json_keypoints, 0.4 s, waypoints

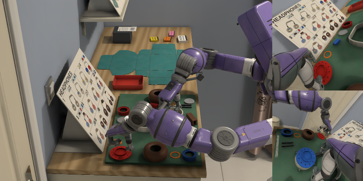R 533 27 75, 0 7 -100, 72 69 5, 32, tips 15 14 108, 16 79 109, 6 43 72, -10 42 62. L 719 216 41, 0 0 -100, -89 45 0, 31, tips 15 -15 108, 16 -79 109, 7 -43 74, -10 -40 66. Base. Camera 537 1467 988, 8 -87 -48, -100 -8 -3
{"right": {"points": [533.3, 17.9, 195.0, 514.5, 8.9, 74.0, 551.8, 44.6, 76.6], "thumb": [15.2, 14.3, 108.2], "index": [15.6, 78.9, 108.5], "middle": [6.2, 43.3, 71.6], "ring": [-10.4, 41.5, 62.3]}, "left": {"points": [719.1, 215.8, 160.6, 696.3, 227.7, 40.6, 742.2, 204.7, 40.6], "thumb": [15.2, -14.9, 108.1], "index": [15.6, -79.2, 108.7], "middle": [6.5, -43.3, 74.5], "ring": [-9.8, -40.2, 65.7]}, "base": [0.0, 0.0, 0.000]}

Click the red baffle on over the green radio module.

{"right": {"points": [578.4, -92.5, 208.1, 562.4, -109.6, 87.6, 592.3, -67.2, 88.8], "thumb": [15.1, 14.3, 108.1], "index": [15.2, 78.9, 108.4], "middle": [6.2, 43.7, 73.8], "ring": [-10.4, 40.5, 66.3]}, "left": {"points": [719.2, 215.9, 150.9, 696.3, 227.8, 30.9, 742.3, 204.7, 30.9], "thumb": [15.0, -14.2, 108.4], "index": [16.1, -79.4, 109.3], "middle": [6.5, -43.3, 74.3], "ring": [-9.9, -40.1, 65.2]}, "base": [0.0, 0.1, 0.000]}
